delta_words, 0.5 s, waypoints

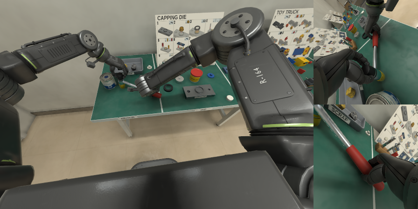R -30 480 380, 1 100 0, 23 0 97, 0, tips 13 35 103, 19 48 104, 6 45 103, -9 36 46, -18 35 43. L -199 398 447, -11 99 5, -98 -10 -19, 30, tips 13 -16 105, 20 -59 106, 5 -60 105, -8 -34 56, -18 -33 50. Base. Camera 493, 0 84 55, 100 0 0

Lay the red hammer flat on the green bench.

R up 1 tipaway 0t498511495i499494498m500498499r500500500l500500500 L right 0 close 18t502482496i499510498m500508498r500500497l500500498 B500500500
